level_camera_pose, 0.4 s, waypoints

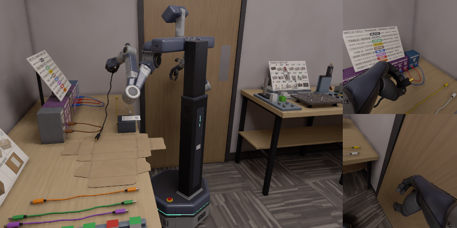R 29 496 2248, -15 98 -14, -67 0 74, 28, tips 15 25 124, 24 68 125, 6 69 125, -10 40 66, -21 39 60. L -396 336 1751, -13 81 58, 99 13 4, 15, tips 15 -30 124, 23 -60 125, 6 -61 125, -10 -43 56, -22 -42 50. Base. Camera 667, 1 35 94, 100 -2 0
R507624812485598486433500574028t500500500i500500500m500500500r500500500l500500500 L401584688487581558599513504015t500500500i500500500m500500500r500500500l500500500 B500500500

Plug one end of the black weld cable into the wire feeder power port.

R507624812484598486434500575028m500499500 L401584688487581557599513504001t502480494i499508497m499510495l501500500 B532453454
